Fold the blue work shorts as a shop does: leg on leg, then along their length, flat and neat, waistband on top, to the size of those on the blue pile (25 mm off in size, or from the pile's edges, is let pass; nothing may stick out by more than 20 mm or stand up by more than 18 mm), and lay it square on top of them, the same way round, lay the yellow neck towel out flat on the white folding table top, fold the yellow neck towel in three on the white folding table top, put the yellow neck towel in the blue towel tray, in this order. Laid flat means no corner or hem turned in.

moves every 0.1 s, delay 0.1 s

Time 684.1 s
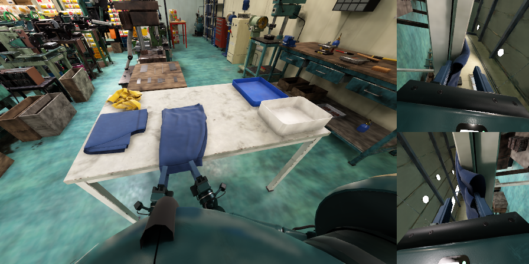C544 R492627331454479587495598521047e582612257 L466626326505479598506402479048e412610225 E488544

R500497502499500500496 L499497502499500499496
R499498503499500500500 L499498503
R499498504498500500497 L499498504499500500497
R499499504 L499499505498500500500
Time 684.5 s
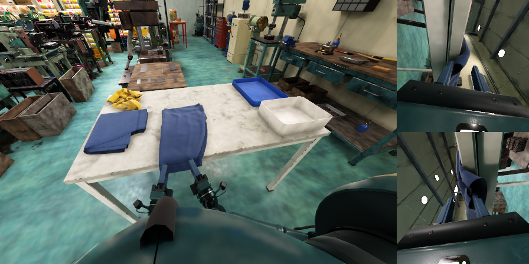C544 R492626332454481587496598520042e582612257 L466625327505480598505402480043e412610225 E488544

R499500504499500500497 L499500505498500500497
R499501505499500499500 L499500505
R499500505498500499500 L499500504499500499500
hold
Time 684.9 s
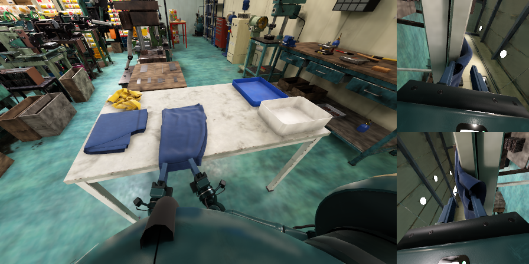C544 R491626334454483587497598517036e582612258 L465625329505482598505402482037e412610225 E488544

L500500501499500500500
hold
hold
R501501496501500500506 L500500499500500500495
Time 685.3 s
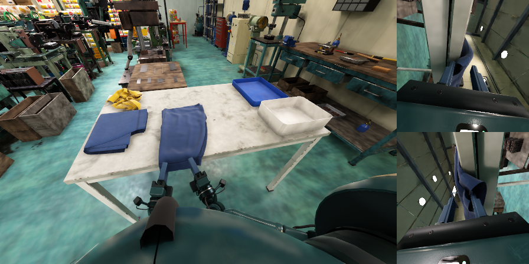C544 R491626335454484587497599516036e582612257 L465625330505483599505402483037e412610225 E488544

R502501492502500501513 L500500498500500500491
R502502490
R502502490501500500510 L500499499500500500496
R502503492501500500500 L500499499
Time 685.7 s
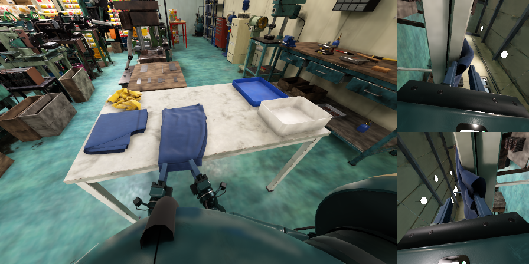C544 R492626332454482587496598518054e583612257 L465625329505484599505402483024e412610225 E488544

R503503494502500500508 L501500498500500500495
R502504497
R501506498501500500509 L501500499500500500494
R500508500 L500501499
